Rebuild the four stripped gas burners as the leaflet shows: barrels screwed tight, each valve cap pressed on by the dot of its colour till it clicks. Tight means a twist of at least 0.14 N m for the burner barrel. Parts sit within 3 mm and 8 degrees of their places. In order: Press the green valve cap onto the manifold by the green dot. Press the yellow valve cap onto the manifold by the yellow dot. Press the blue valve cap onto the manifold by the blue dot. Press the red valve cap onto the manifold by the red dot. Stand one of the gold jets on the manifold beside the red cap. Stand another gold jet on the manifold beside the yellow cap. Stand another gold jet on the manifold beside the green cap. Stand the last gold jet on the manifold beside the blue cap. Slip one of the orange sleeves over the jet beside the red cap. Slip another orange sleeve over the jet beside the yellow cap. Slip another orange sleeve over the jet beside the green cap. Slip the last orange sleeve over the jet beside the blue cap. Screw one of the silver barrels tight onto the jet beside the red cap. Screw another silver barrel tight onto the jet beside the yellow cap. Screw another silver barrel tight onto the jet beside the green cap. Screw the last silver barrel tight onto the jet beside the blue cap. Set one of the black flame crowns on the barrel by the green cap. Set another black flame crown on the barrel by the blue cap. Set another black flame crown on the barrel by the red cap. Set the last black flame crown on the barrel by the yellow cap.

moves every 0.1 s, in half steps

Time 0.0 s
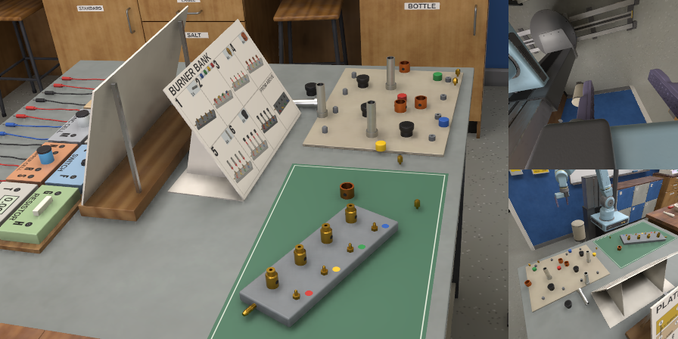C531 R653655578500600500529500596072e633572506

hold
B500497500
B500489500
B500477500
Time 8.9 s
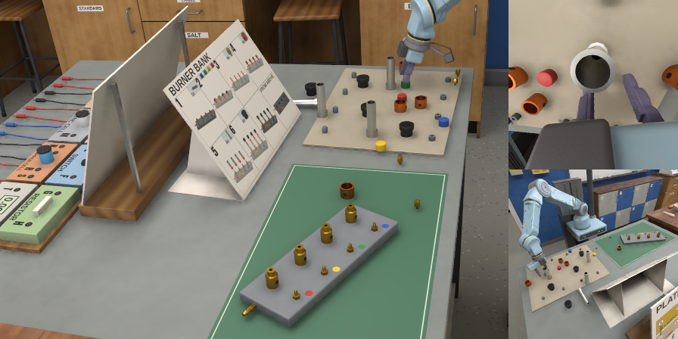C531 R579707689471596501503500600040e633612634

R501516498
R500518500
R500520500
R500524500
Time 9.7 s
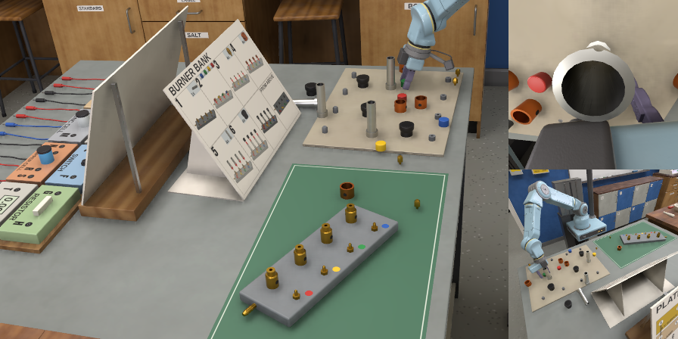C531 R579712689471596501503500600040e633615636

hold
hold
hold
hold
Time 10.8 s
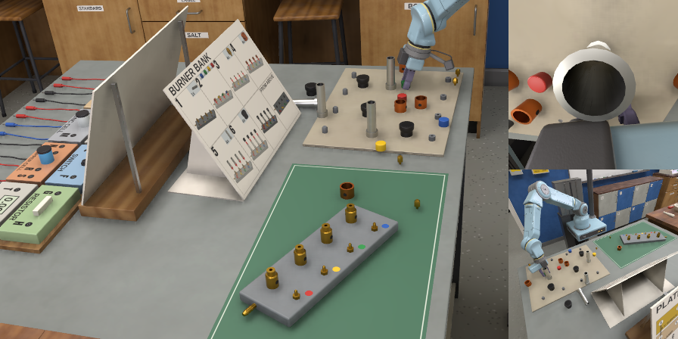C531 R579712689471596501503500600024e633615636

R503484500
R506464499
R511444498
R513432499
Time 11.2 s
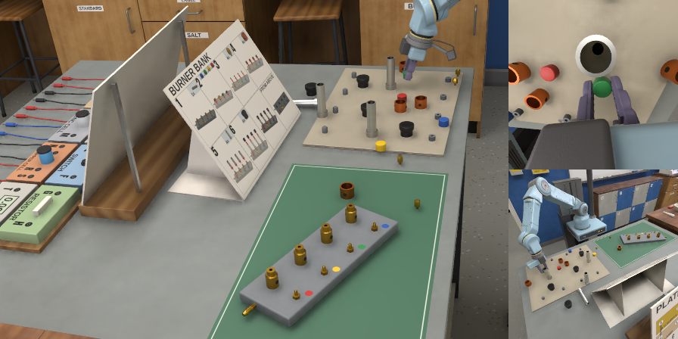C531 R581703689471596501503500600024e634610633

R512416494
R508408486
R500418463500504500500
R489436440500508500500
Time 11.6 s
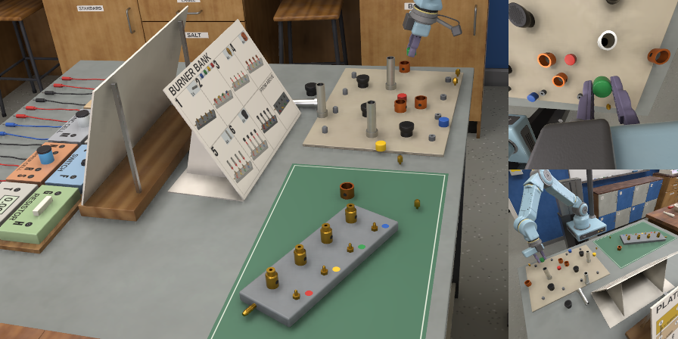C531 R582685683471596502506500600024e637599624

R477460419500510500500
R469484406500510500500
R465496401498510499500e488458445
R463498400498510499500
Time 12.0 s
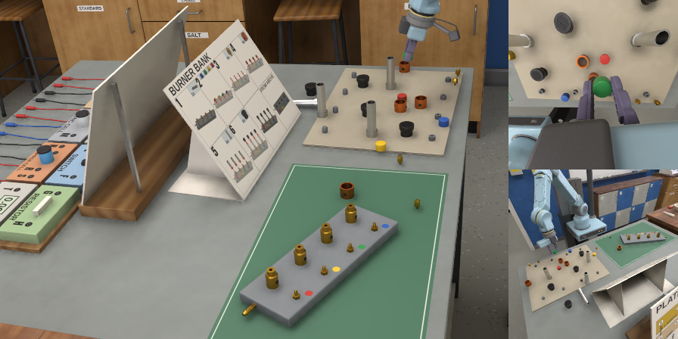C531 R576681665471596504513500599024e635588611

R464500403499510502500
R464500403500512500500
R464496403500512500500
R463496404500510500500
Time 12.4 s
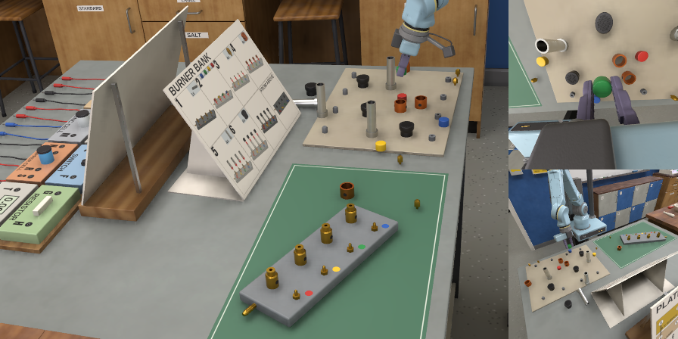C531 R567681641471596507522500597024e630581598

R464498406500510500500
R466498407500510500500
R464498406500510500500
R464500406498510499500
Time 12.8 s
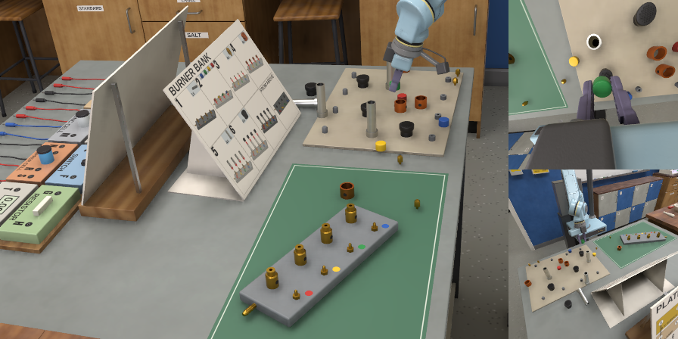C531 R560680623472595509529499596024e624576585

R464502403498510499500
R467500402500510500500
R468500401500512500500
R470502402500512500500
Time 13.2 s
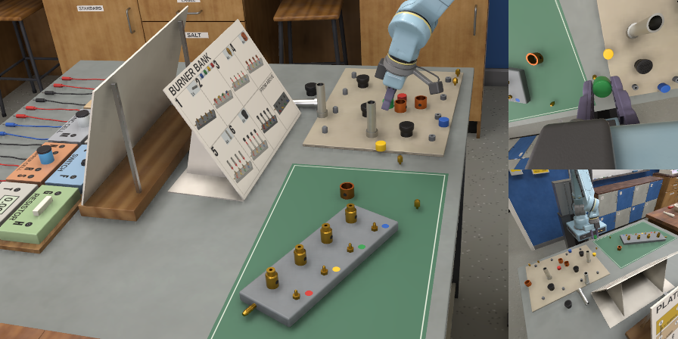C531 R552681599473596511538500592024e619574573

R467502402500510500500
R466500404500510500500
R464502403498512499500
R464502403500510500500
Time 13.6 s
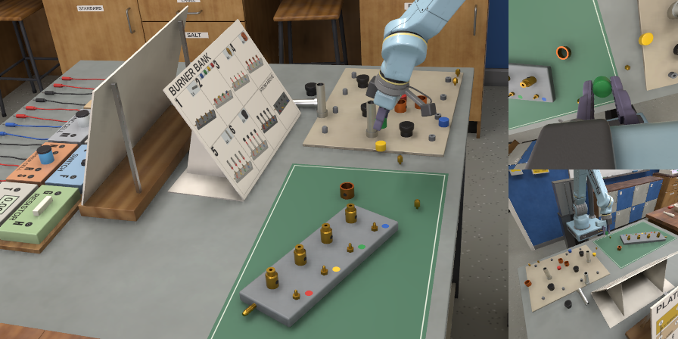C531 R544681577474596513546500589024e614573562

R464504403500510500500
R466504404499512502500
R464502406499512502500
R463502404500510500500
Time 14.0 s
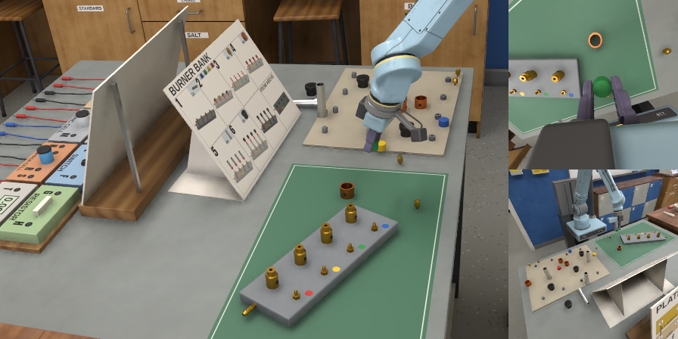C531 R538681559475596515552500586024e608575552

R461502403500510500500
R462502402500510500500
R462500402500512500500e465520460
R463500404498512499500
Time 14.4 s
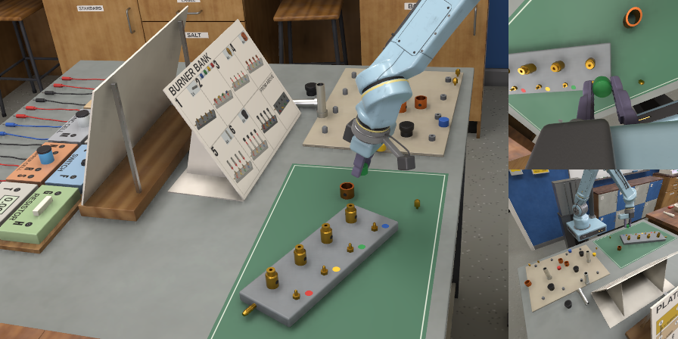C531 R528682535477596518560500580024e601579543

R464500406498510499500
R467500405500510500500
R471514413499510502500
R475530425499508502500
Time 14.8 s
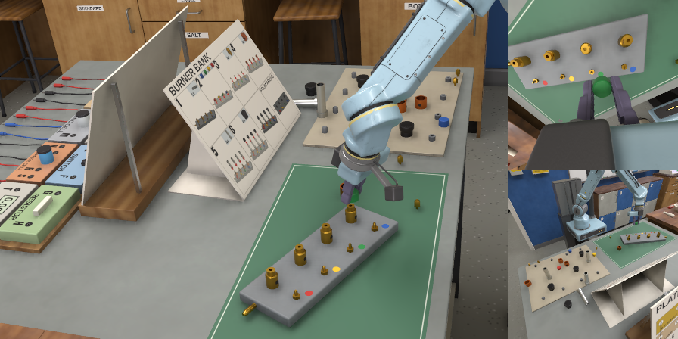C531 R522683517478596519565500576024e593584532

R482546453
R492554477500502500500
R499546494
R500532500
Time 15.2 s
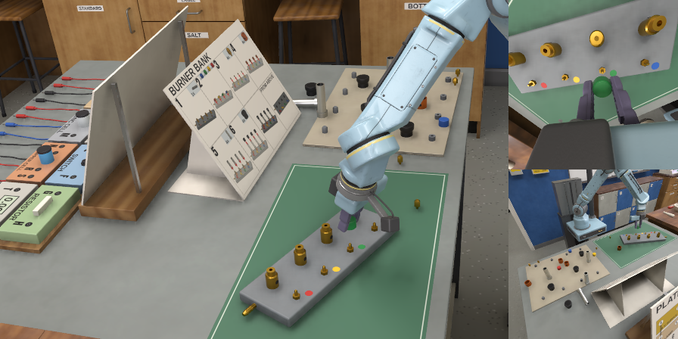C531 R520694510478596520567500574024e587591526

R502516501
hold
hold
hold
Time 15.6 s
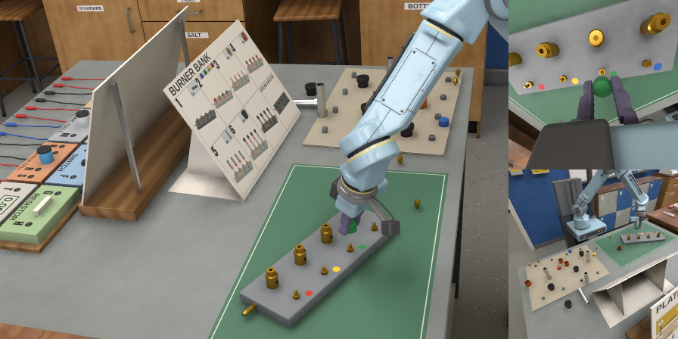C531 R520695510478596520567500574024e586591525

R499508502
R500516503
R500522503
R500522503
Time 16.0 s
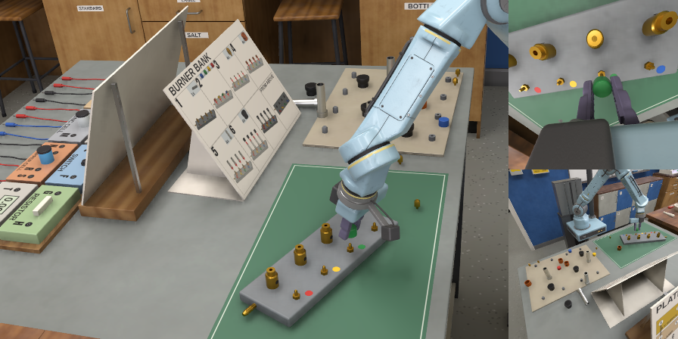C531 R520699511478596520567500574024e585593525

R498522503
R498518503
R498514503
R500510503
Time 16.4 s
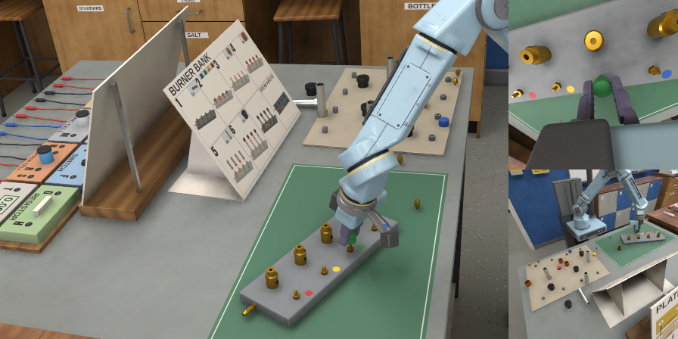C531 R519702511478596520567500574024e583595524

hold
R500502500
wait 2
R500500497
R500502497
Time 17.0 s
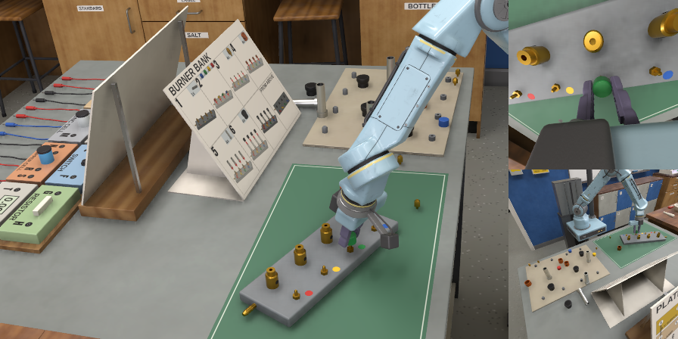C531 R519703511478596520567500574024e582595523

R500504497
R500504500
R500502500
hold
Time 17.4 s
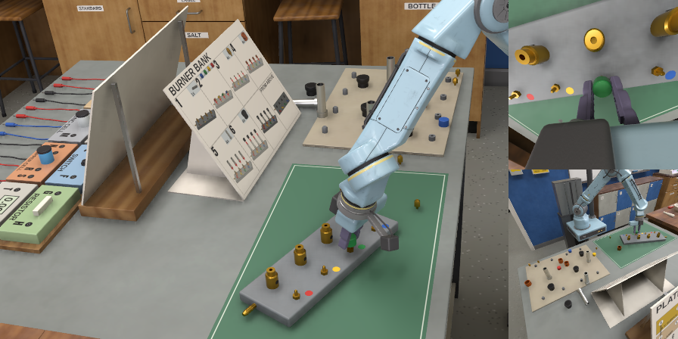C531 R519704511478596520567500574024e582595523

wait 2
R502502501
R502504501
R500506500
R500506500
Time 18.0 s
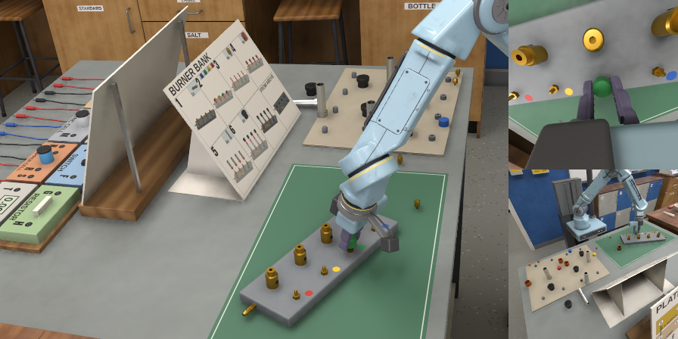C531 R520704511478596520567500574024e582596523

R500506500
hold
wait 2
R500502500
R500504500
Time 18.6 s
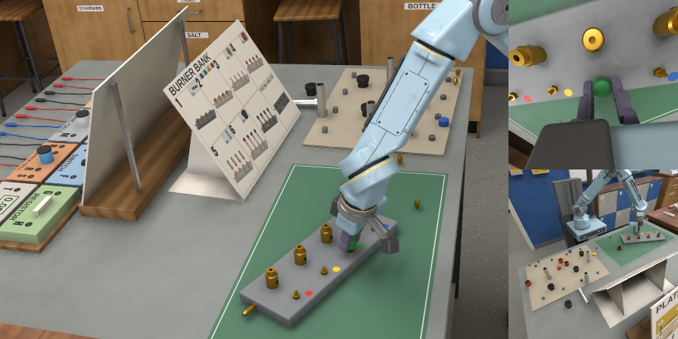C531 R520705511478596520567500574024e581596523

R500506500
R500506500
R503508500
R503508500
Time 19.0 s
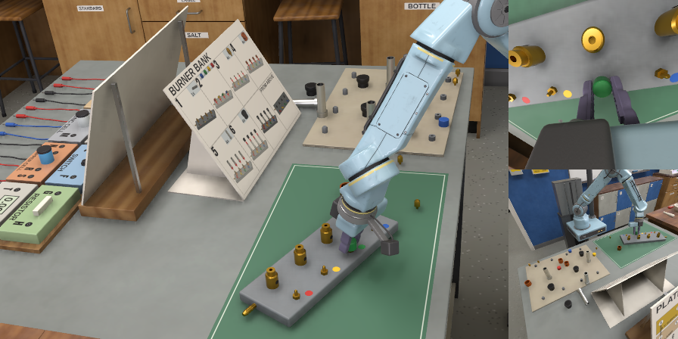C531 R520706511478596520567500574024e581597522

R502512501
R500514500
hold
hold
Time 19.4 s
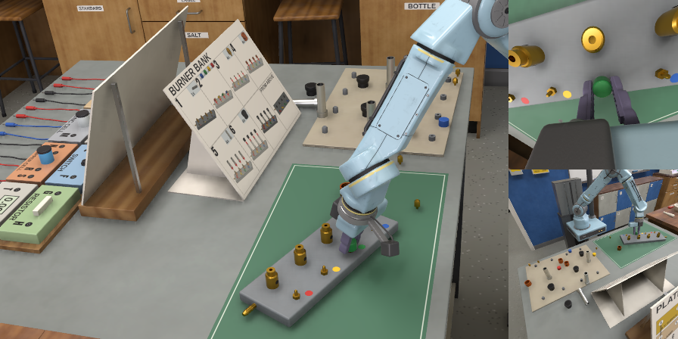C531 R520706511478595520567500574024e581597522

R500508500
R501504498
R501500498
R500496500
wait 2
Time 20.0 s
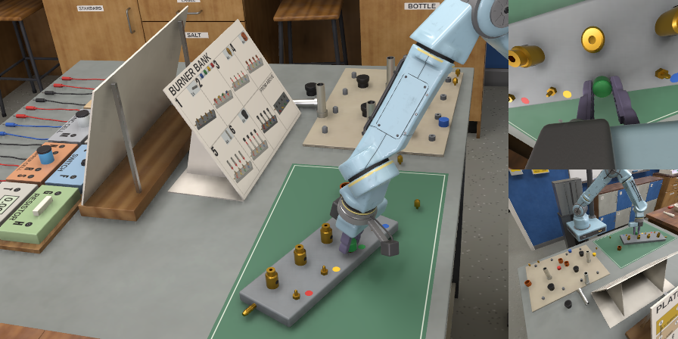C531 R520706511478596520567500574024e581597522

R501498498
R501500498500500500515
hold
hold
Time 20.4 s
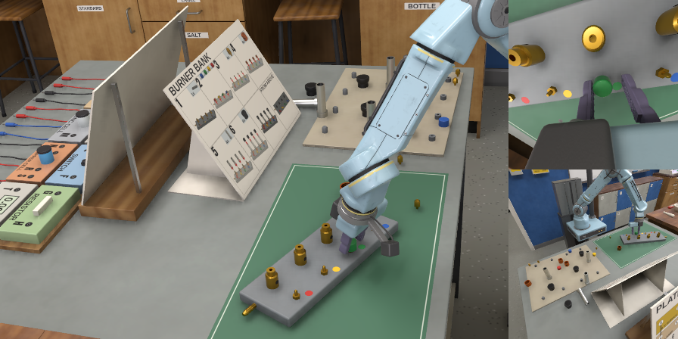C531 R520706511478596520567500574039e581597522

hold
hold
hold
R500484500
R498464499
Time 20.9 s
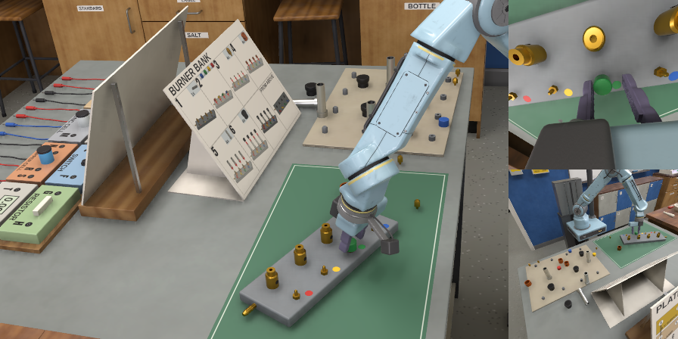C531 R520704511479596520567500574039e581596522

R498444499
R500438503
R508440530498502499500
R516448560495506497500
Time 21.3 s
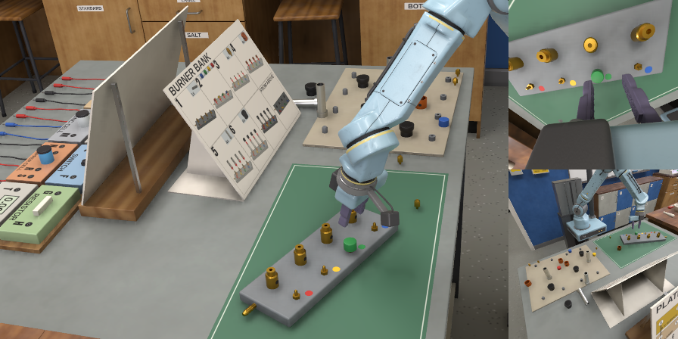C531 R521691515479596519568500573039e587590527

R522468582494508495500
R526488590493510495500
R527500593493510495500
R524502596495510494500e510486561
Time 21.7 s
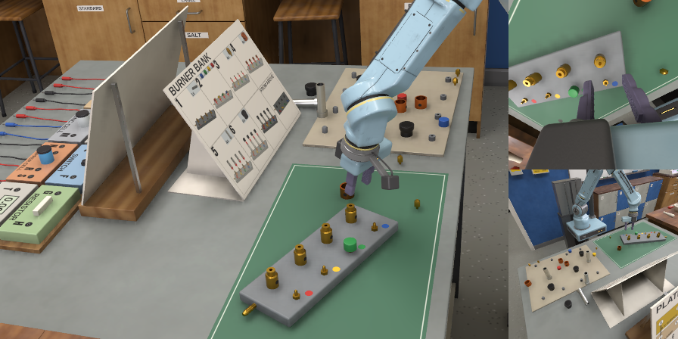C531 R526689535484597516573501568039e592584539

R526502597495510494500
R526504597494510495500
R526502597494510495500
R527500600492510494500
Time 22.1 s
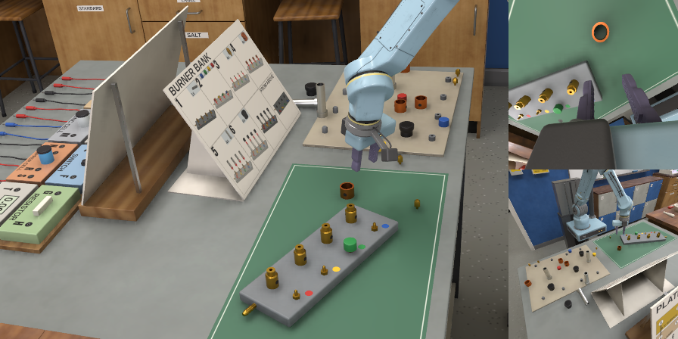C531 R531689554488599512578501563039e595581552

R526500597492510494500
R523500598495510494500
R522500597495510494500
R523500595494508495500
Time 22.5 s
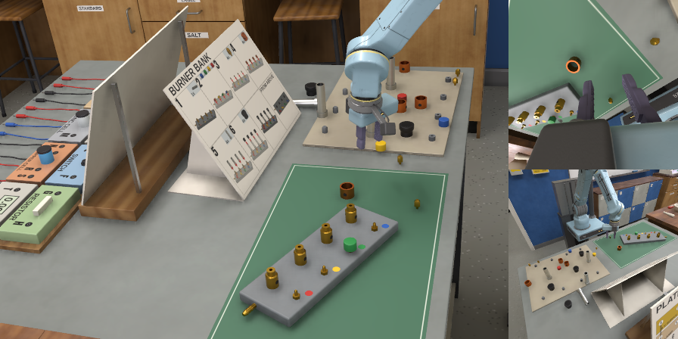C531 R537689578494600507583501556039e598581564

R524500596494510495500
R529500597495510494500
R530502595495510494500
R528508591494510495500
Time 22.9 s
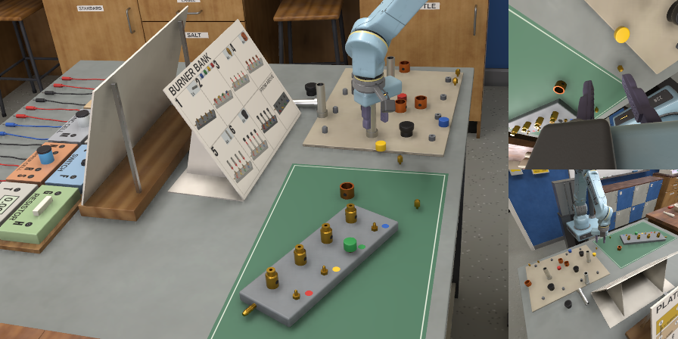C531 R543689599498600503587500550039e600582575

R520528578494508495500
R515548562497506498500
R507558535
R505556511500502500500
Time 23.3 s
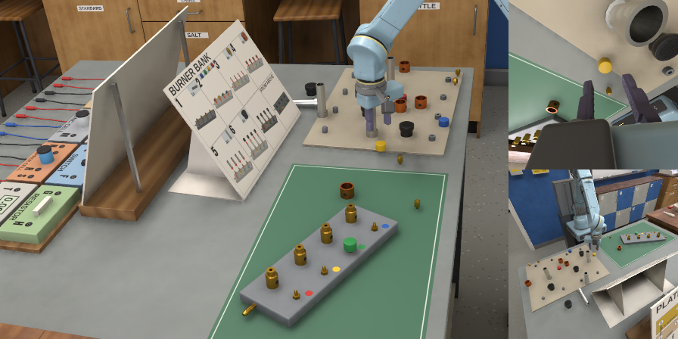C531 R546698610500600500588500547039e596587584

R504546501
R503532500
R500514500
R500506500
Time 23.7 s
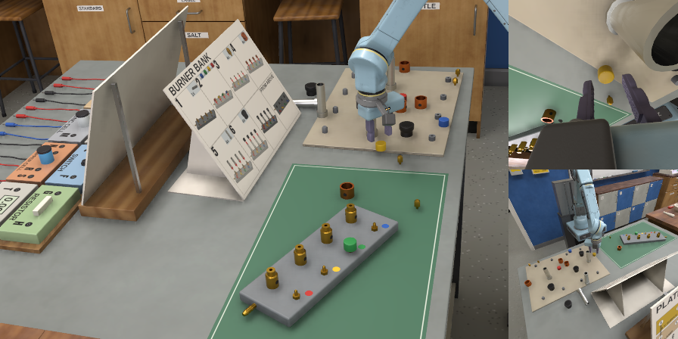C531 R546705610500600500588500547039e592591587

hold
hold
R504506501
R509512501
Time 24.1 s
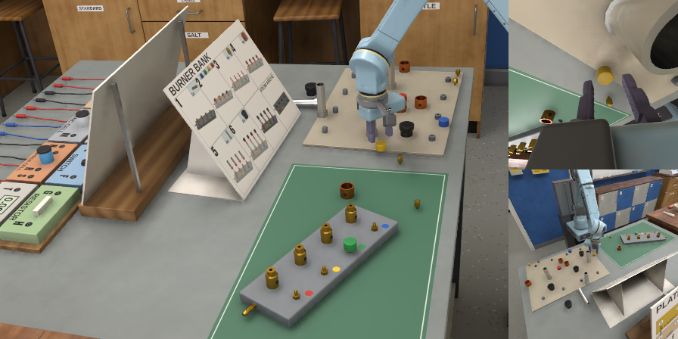C531 R547706610500600500588500547039e592591587

R509516501
R506518502
R504520501
R503518500
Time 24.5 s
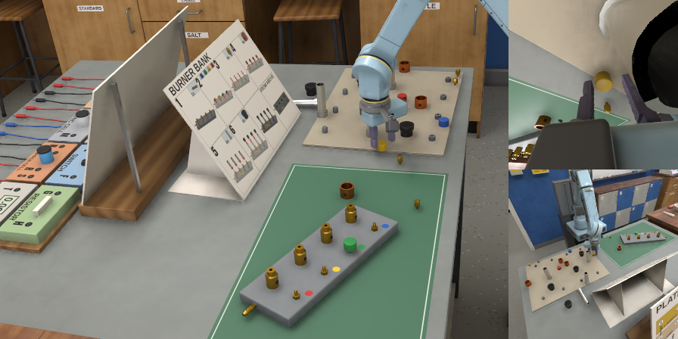C531 R548710611500600500589500546039e591593588

R501514498
R500510500
hold
R500502500
